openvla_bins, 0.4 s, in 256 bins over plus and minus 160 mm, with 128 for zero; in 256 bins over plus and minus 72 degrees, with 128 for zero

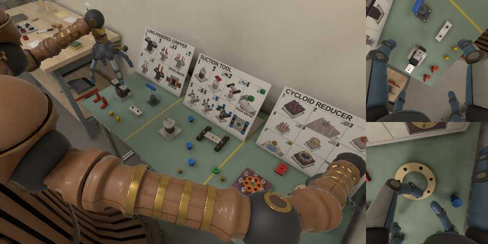R 492 320 859, 5 68 73, -11 73 -67, 32, tips 0 -26 162, 146 0 158, 0 26 163, -140 0 163. L -377 -265 1211, 5 68 73, 59 57 -57, 195, tips 0 110 179, 110 0 179, 0 -110 179, -110 0 179. Base. Camera 900, -6 -68 -73

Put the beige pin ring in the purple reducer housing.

129 141 142 128 128 128 42 128 128 128 128 128 128 128 128 128 129 128 129 128 128 128 128 128 128 255 128 128 128 128 128 128 128 128 128 128 128 128 128 128 128
